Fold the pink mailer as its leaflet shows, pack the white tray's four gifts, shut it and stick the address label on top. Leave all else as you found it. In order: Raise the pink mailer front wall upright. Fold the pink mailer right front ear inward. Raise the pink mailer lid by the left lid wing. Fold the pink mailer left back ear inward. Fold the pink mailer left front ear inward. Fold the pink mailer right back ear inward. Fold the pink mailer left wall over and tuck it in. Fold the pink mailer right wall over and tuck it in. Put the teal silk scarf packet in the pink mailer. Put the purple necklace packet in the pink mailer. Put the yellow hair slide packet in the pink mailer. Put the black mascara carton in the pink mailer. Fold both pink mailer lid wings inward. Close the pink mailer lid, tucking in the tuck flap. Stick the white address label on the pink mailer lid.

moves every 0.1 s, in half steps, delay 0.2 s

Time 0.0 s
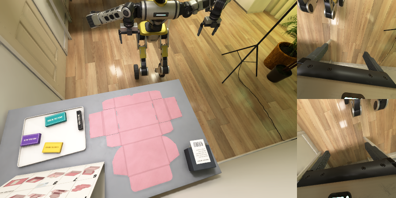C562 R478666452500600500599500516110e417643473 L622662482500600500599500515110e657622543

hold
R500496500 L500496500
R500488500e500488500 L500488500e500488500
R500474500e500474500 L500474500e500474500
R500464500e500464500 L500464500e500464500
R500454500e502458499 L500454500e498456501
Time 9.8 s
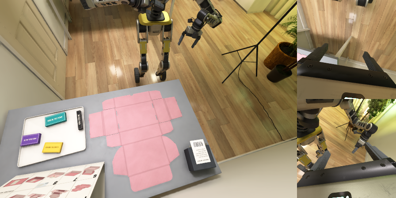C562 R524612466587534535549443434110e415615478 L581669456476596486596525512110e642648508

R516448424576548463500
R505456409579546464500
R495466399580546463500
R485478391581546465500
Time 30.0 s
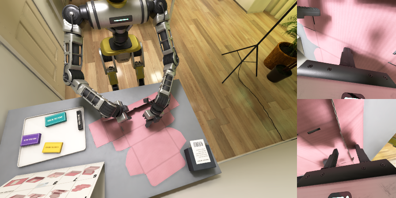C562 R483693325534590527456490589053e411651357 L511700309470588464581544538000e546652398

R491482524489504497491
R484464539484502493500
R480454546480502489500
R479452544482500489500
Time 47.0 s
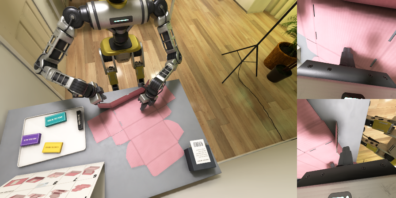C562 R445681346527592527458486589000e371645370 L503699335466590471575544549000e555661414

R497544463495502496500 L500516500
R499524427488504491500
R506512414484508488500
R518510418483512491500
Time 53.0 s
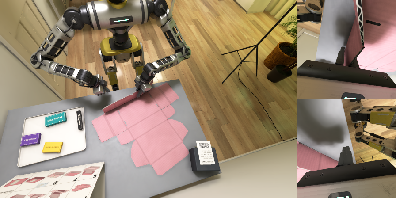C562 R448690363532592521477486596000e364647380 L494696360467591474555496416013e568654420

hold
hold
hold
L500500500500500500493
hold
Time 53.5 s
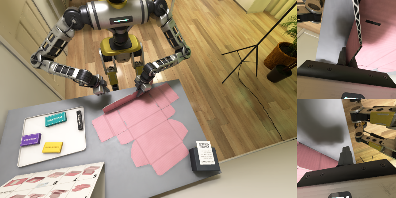C562 R448690363532592521477486596000e364647380 L494696360467591474555496416007e568654420

hold
hold
L502500503500504500500
L502500511500512500500
L500500516500518500500
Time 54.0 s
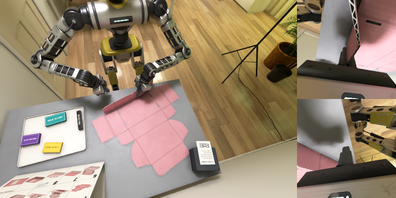C562 R448690363532592521477486596000e364647380 L495696360467591474554496416003e568654420

L500502516500520500500
L502500515500518500500
L502500515501518502500
L501500513501514502500
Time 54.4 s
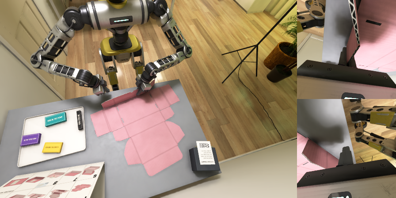C562 R448690363532592521477486596000e364647380 L495696364463591479542496409003e570653421

L500500504500506500500
hold
L500500500
hold
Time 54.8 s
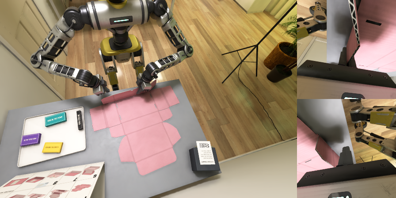C562 R448690363532592521477486596000e364647380 L495696365462591482536496407003e571652421

hold
hold
R499500503
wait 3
R494502469494502497500
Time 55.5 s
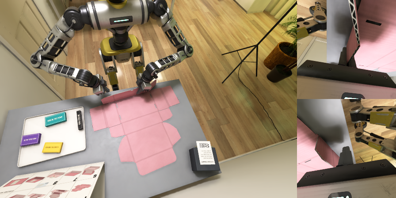C562 R448690363532592521477486596000e364647380 L495696365462591482536496407003e571652421

R488504435487504494500
R491504420484508493500
R500504419483510494500
R524500426480512498500
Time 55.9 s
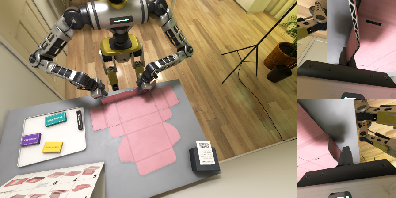C562 R446691352536592513480494598000e363645380 L495696365462591482536496407003e571652421

R547498438482516501500
R565500460488520507500
R574500485494522510500
R576498512499522510500
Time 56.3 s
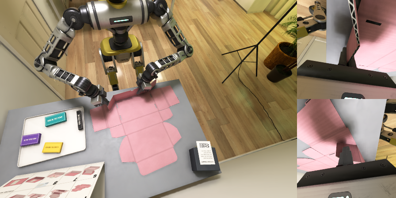C562 R455691339535593498491506599000e373651374 L495696365462591481537496407003e571652421

R567496533500522512500
R549498545501520509500
R532500548501516506500
R515502533
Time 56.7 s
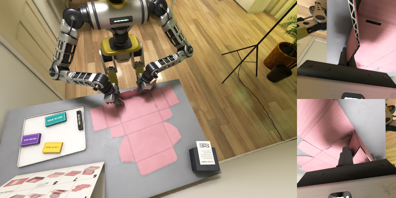C562 R470690344527596492507506600000e389658370 L495696365462591482536496407003e571652421

hold
hold
hold
hold
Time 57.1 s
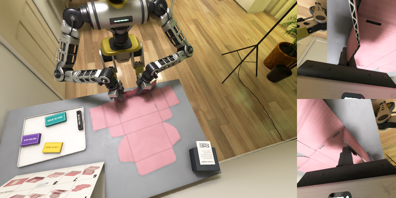C562 R472691349525596492510506599000e391659370 L495696365462591482536496407003e571652421

R502484499502488496514
R504468500504474491524
R508464509505468488500
R511468515505468488514
R515470522503468489500
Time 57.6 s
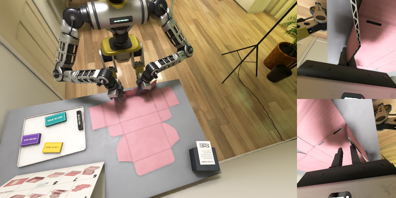C562 R472686349530595497498504600024e389657368 L495696365461590482535496406003e571652421

R518472531502468487513e503500498
R517474534504468486500e503502501
R515484535505472488500 L500506493501494497517
R507512528505482493500
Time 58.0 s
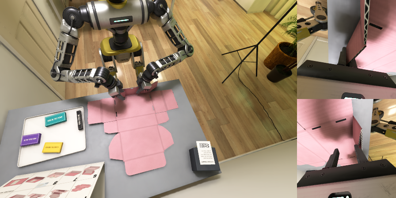C562 R475681353538592506474504597049e389656368 L495695366460590482533496406005e572652421

R501542522505494497496 L501502495
R499560510 L509478504
R502574508501500502488 L520456507
R507558508 L524444509
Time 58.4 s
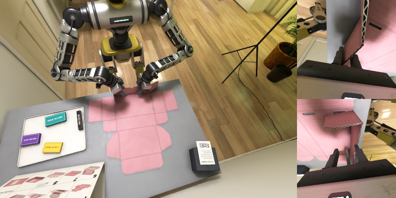C562 R476684357541590512464504593045e387658371 L495695366461590482535496406023e572651421

R508542507500500500483 L526444513503498501505
R505526504 L539442512506488506500
R502506499497500499484 L554442510509478511504
L558458497511472515500
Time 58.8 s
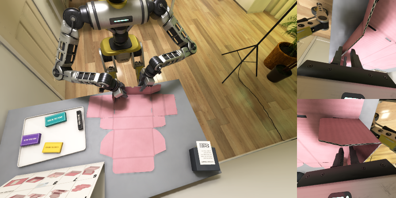C562 R477696359540591513464503593016e388661374 L501683368461590482537497407027e578645424

R500500500500500500500 L553478483511472515500
L533492485508482509500
L510498494
hold
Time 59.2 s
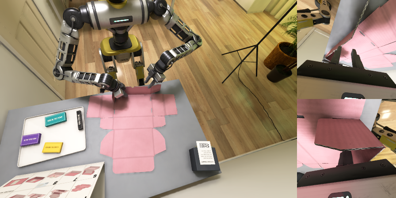C562 R477696359541591512464504593000e387661374 L513675366456588480555508417031e584640431

hold
R500462496 L512500489507488508500
R499424494500500500514 L524498477514476513500
R500414496500500500511 L529496474518472515500
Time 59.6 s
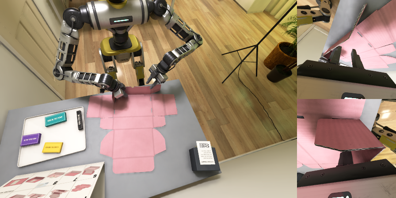C562 R477693359541590512464504593000e388660373 L514675365454587480558512420031e584640431

R499422498500502500514 L526494473519472517500
R499452510500512500500 L526494473518472515500
R497486523501522502518 L528496472518472515500
R498502529500526500500 L527496471518472515500
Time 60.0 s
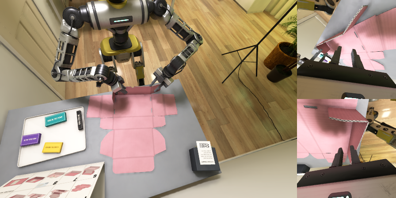C562 R477677359541591510468504595026e390656368 L520674359448584482571530437031e584640431

R498504529500526500515 L529496470516474516500e501494495
R496502530502526499500 L530496471516474516500
R497504527502524499500 L531496473518472515500
R498528517500514500500 L528496472518472515500
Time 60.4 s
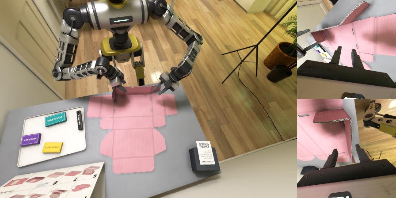C562 R476677365543590502488504599056e388659372 L527673353442579481578547458031e584639430

R502550503500504500495 L527496471518472515500
R499560491 L527494471518472515500
R499558482500500500482e488510523 L530492471516472516504
R503554485 L531494470516472516500
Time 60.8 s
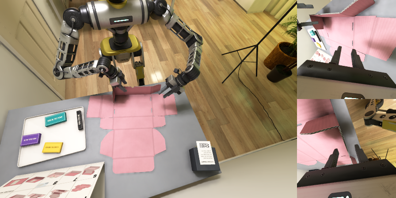C562 R476687366543591499494503600051e386662377 L533672347437575479578561483031e583640428

R508546491 L527496471516474516500
R507526496 L515498482509484508500
hold
L500500500500500500500
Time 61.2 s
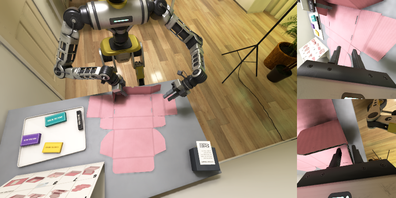C562 R477696364543590499494503600033e385664380 L538671341433570475572569503035e583640426

R500500500500500500482 L500500500500500500503
hold
L500500500500500500494
hold
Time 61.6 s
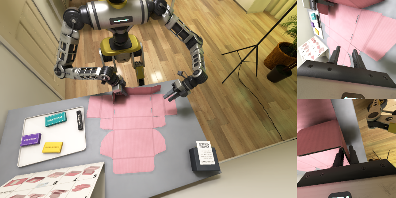C562 R477696364543590499494503600015e385664380 L538671341434570475572569503038e583640426

R500500500500500500485
hold
hold
hold
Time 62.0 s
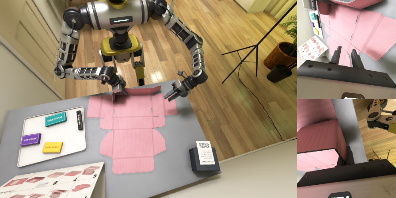C562 R478696364543590499494504600003e385664380 L538671341433570475572569503032e583640426

R496486505502496499500 L509500492505492504500
R491472512502492496500 L518498483510484510500
R489466513501490495500 L522496478513482511500
R490466515501490495500 L520498479513484511505
R488464516504490495500 L514508480510490513500
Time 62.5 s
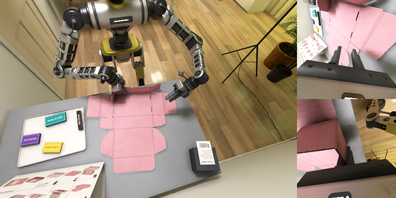C562 R476692366544590502490502599003e383662379 L541671339432568474568572513032e582640424

R489464518504490495500 L511518482506496515509
R488464519503490494500 L506522483507498517500
R488464519503488494500 L506522483507498517505
R486464520504488495500 L507522484507500517500
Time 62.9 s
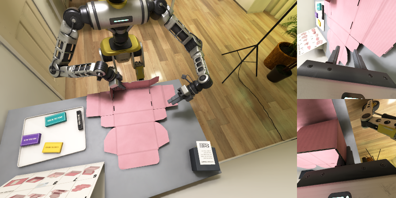C562 R474684369547588508483501599003e380659378 L544673334427563474559578522041e579641420

R486464520502490496500 L509524483507500517504
R488464519501490495500 L508522482506500518500
R488464519503490494500 L507522484506500518500
R490470515504492495500 L501520486502498520500
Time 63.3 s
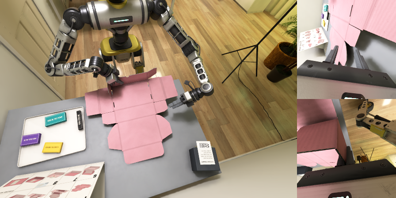C562 R470676374549586513475499597003e377656376 L546678330419554477548584527050e573642412

R493480508502494496500 L495518487500496521500
R498490504 L496512493498498513500
L499502498498500504506
L502500499500500500500
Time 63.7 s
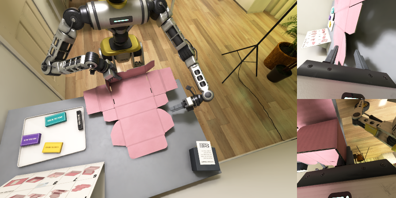C562 R468671376551584518469498595003e375654376 L546682328412541477534589529050e567643405

L502500499502500499497
hold
hold
hold
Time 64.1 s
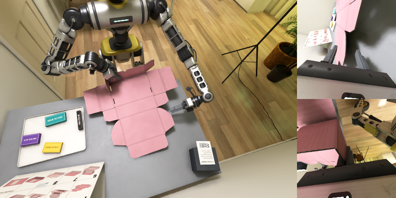C562 R468671376551584518469498595003e375654376 L546682327412541477534590528053e567642404

L469504490501498502500
L440506479501498502491
L437506479501500502500
L449504483503500501500
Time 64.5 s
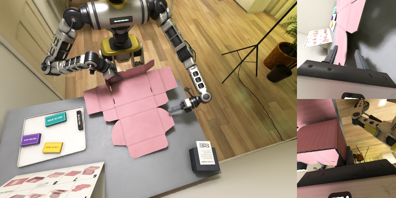C562 R468671376551584518469498595003e375654376 L539683325412540477533590529044e565644405

L469504490
hold
hold
L502500499500500500478
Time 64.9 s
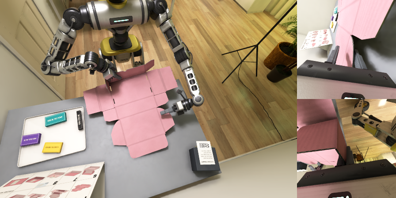C562 R468671376551584518469498595003e375654376 L532684323411540477533589530044e563646403

hold
L500498500
R500500500500498500500
hold
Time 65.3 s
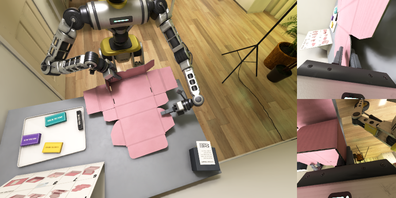C562 R468671376551584518469498595003e375654376 L532684323411540477533589530022e562646403

hold
L500500500498500501478
hold
hold
hold
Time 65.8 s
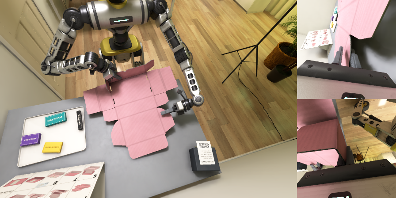C562 R468671376551584518469498595003e375654376 L532684323411540477533590529004e562646403

R500502500498498501500 L499498498499500498500
R502508499497498502500 L499494498485502495500
R502516499495498503500 L498490497472504491500e516506521
R503520498495500503500 L498488497464504490500
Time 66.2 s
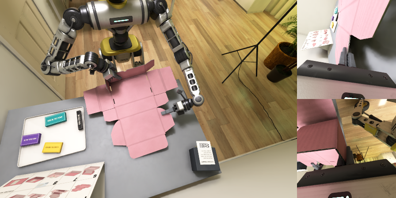C562 R468671376551584518469499595003e375654376 L532683322411540476533590528002e563646404

R504522500495500503500 L496486498464504490500
R503522498494500501500 L496486500464504490500
R504524495494500501500 L495488503463504491500
R504524495494500501500 L496488505463504491500
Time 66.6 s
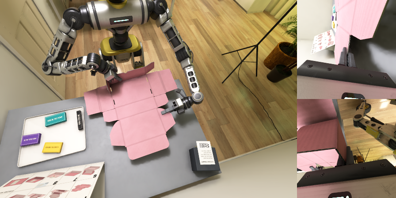C562 R469676376549586515469501595003e375655377 L532680322414539468540592503002e566649410

R506524494494500501500 L494488506463504491500
R506526494494500501500 L492490507463506491500
R508526493493500500500 L493492508463506491500
R507526492493500500500 L494494513464506493500
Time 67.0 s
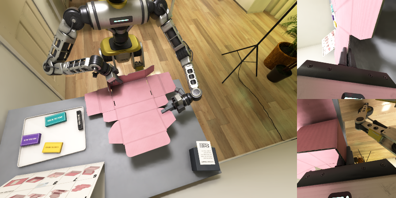C562 R469682376547588512469504595003e376657379 L532677322415534459546586477002e567653416

R506524490493500500500 L493494516464506493500
R505524488491502501500 L493496516462508494500
R506524487490502499500 L491496517462508494500
R510522485490502499500 L490498519464510493500e495514519
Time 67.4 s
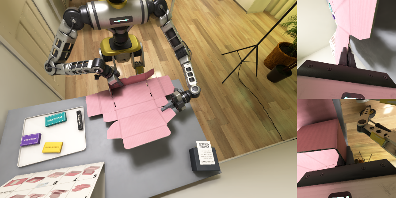C562 R470688375545589509468507595003e376658380 L531675324416526452549573453002e567657422

R511520482490502499500 L490500519464510493500e495512515
R510518481491502501500 L490502522465510495500
R510516481491502501500 L488500523465512495500
R510508478490502499500 L488496523465514492500
